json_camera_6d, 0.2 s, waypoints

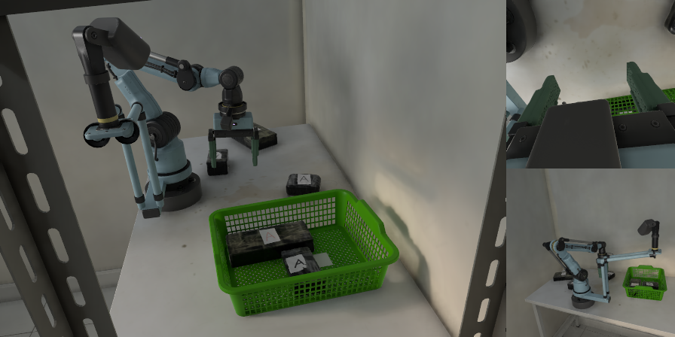R -48 -20 1032, 1 90 43, 100 -4 6, 94. Camera 581, -9 -89 -45
{"arm": {"position": [-0.048, -0.020, 1.032], "rotation": [-0.075, -0.424, 0.902, 0.997, -0.042, 0.064], "gripper": 0.094}}

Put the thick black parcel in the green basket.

{"arm": {"position": [-0.071, -0.045, 1.080], "rotation": [-0.057, -0.409, 0.911, 0.998, -0.031, 0.048], "gripper": 0.094}}
